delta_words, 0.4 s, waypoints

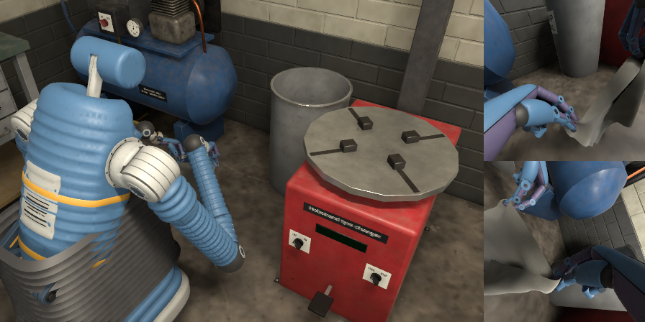R -138 1216 1505, 35 94 4, 10 -8 99, 0, tips 10 39 143, 25 39 142, 7 49 145, -9 36 57. L -323 1291 1614, 31 86 -40, -68 -9 -73, 0, tips 13 -35 143, 25 -43 143, 7 -43 142, -9 -36 57. Camera 1584, -1 62 78, 100 1 0

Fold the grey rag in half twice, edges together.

R right 10 down 19 away 2 cw 8 tipright 1 open 1t508541489i491485490m497474483r500499500 L left 11 up 18 near 3 tipaway 9 ccw 7 tipleft 7t505456489i492519488m497520487r500500500
